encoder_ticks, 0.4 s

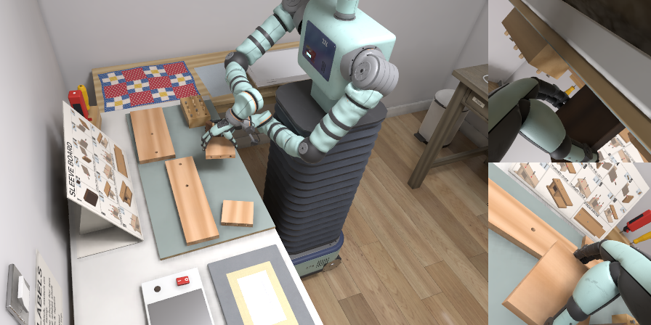R joints 56 7 -63 89 61 -128 137, 438 61 978, 0 2 -100, 96 -27 -1, 81, tips 12 -18 100, 18 91 103, 4 90 105. L joints 29 3 -80 78 -40 -80 35, 412 -80 917, 92 38 -8, -38 92 1, 64, tips 12 2 104, 17 -74 105, 3 -75 105. Torso joints 369. Base. Camera 746 980 1867, -29 -65 -70, -93 36 5
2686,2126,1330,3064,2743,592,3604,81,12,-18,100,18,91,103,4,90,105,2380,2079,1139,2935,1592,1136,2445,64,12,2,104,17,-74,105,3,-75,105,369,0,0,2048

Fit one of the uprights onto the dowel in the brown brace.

2684,2242,1337,3205,2766,658,3479,81,10,-6,103,17,75,107,4,78,106,2380,2079,1140,2936,1594,1136,2442,49,14,-37,99,17,-48,102,4,-61,102,369,0,0,2048
